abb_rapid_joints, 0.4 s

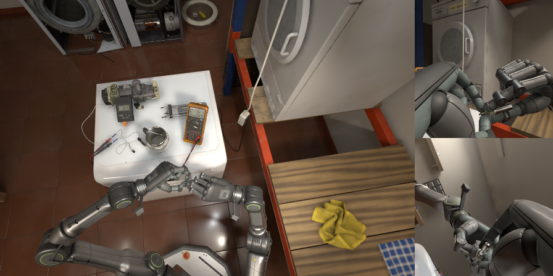R joints 100 -5 69 102 -60 -50, 470 297 110, -10 93 -35, -51 25 82, 8, tips 18 37 148, 18 74 149, 7 52 88, -12 48 79, -26 46 71. L joints 33 136 110 156 -25 27, 475 312 98, 45 -67 -60, -85 -10 -52, 1, tips 22 -41 128, 22 -66 130, 8 -54 74, -12 -51 66, -26 -50 60. Torso joints 81. Camera 372 153 965, 31 22 -93, 59 -81 1
T_ROB_R: MoveAbsJ [99.8,-4.9,68.8,101.8,-60.0,-49.6], vmax, fine, tool0;
T_ROB_R: g_MoveTo 8.3;
T_ROB_R: Set_thumb [18.1,36.8,148.2];
T_ROB_R: Set_index [18.4,73.9,149.1];
T_ROB_R: Set_middle [7.5,52.0,88.3];
T_ROB_R: Set_ring [-11.9,47.6,78.9];
T_ROB_R: Set_little [-25.7,46.5,71.0];
T_ROB_L: MoveAbsJ [32.9,136.4,109.8,155.5,-25.2,27.4], vmax, fine, tool0;
T_ROB_L: g_MoveTo 1.3;
T_ROB_L: Set_thumb [21.7,-41.1,127.8];
T_ROB_L: Set_index [21.9,-66.3,129.9];
T_ROB_L: Set_middle [7.6,-54.0,74.0];
T_ROB_L: Set_ring [-12.0,-51.2,66.4];
T_ROB_L: Set_little [-26.2,-49.8,60.1];
Set_torso [81.2];

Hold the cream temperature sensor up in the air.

T_ROB_R: g_MoveTo 8.1;
T_ROB_R: Set_thumb [18.1,36.7,148.2];
T_ROB_R: Set_index [17.5,74.8,149.5];
T_ROB_R: Set_middle [6.6,51.8,88.7];
T_ROB_R: Set_ring [-11.9,47.7,79.1];
T_ROB_R: Set_little [-25.2,46.7,71.5];
T_ROB_L: MoveAbsJ [32.6,137.1,110.0,157.1,-24.5,26.5], vmax, fine, tool0;
T_ROB_L: g_MoveTo 0.0;
T_ROB_L: Set_thumb [21.7,-45.1,126.8];
T_ROB_L: Set_index [22.9,-60.3,126.9];
T_ROB_L: Set_middle [7.6,-54.1,74.0];
T_ROB_L: Set_ring [-12.1,-51.5,66.1];
T_ROB_L: Set_little [-25.7,-49.8,60.1];
